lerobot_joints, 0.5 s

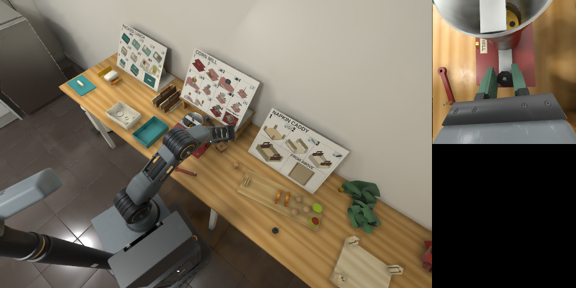R joints 85 47 84 45 70 51, 227 -485 100, 64 24 -73, 35 -94 0, 29. Torso joints 530. Base. Camera -311 -67 1121, 39 -36 -85, -61 -79 5
{"j1.pos": 84.9, "j2.pos": 47.2, "j3.pos": 83.7, "j4.pos": 44.6, "j5.pos": 70.0, "j6.pos": 50.8, "grip.pos": 31, "t1.pos": 530.0, "forward.pos": 0.0, "left.pos": 0.0, "turn_left.pos": 0.0}

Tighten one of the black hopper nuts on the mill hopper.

{"j1.pos": 85.4, "j2.pos": 39.7, "j3.pos": 97.8, "j4.pos": 57.8, "j5.pos": 53.1, "j6.pos": 56.6, "grip.pos": 0, "t1.pos": 529.9, "forward.pos": 0.0, "left.pos": 0.0, "turn_left.pos": 0.0}
